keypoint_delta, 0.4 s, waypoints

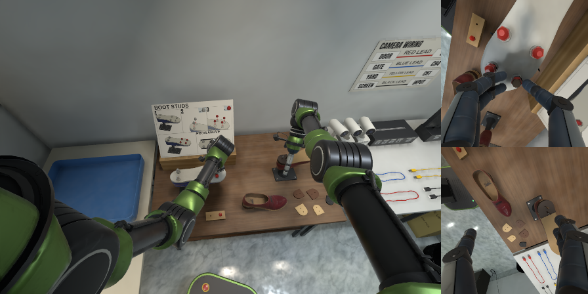R 291 752 503, 0 100 0, 28 0 96, 126, tips 0 -75 146, 12 74 147, -12 74 147. L -22 874 540, 1 100 -5, -46 5 89, 25, tips 0 22 145, 12 -21 146, -12 -21 146. Base. Camera 1841, 0 80 60, 100 0 0

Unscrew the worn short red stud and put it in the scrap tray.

R500500501501501499501501499 L501503499521499515472501496t500501500i500500500m500500500 B500500500
